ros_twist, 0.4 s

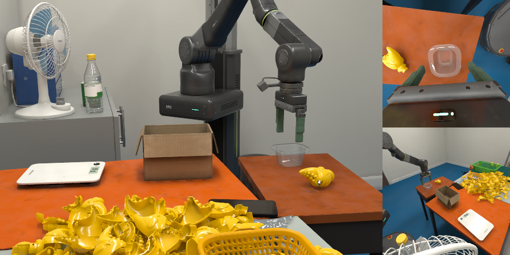R 418 538 100, 0 0 -100, -67 -74 1, 110. Camera 1663 986 425, -82 -52 -23, -53 85 -2

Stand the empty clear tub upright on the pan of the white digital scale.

twist: {linear: {x: 0.004, y: 0.005, z: -0.010}, angular: {x: 0.00, y: 0.00, z: 0.00}}
gripper: {position: 0.110}
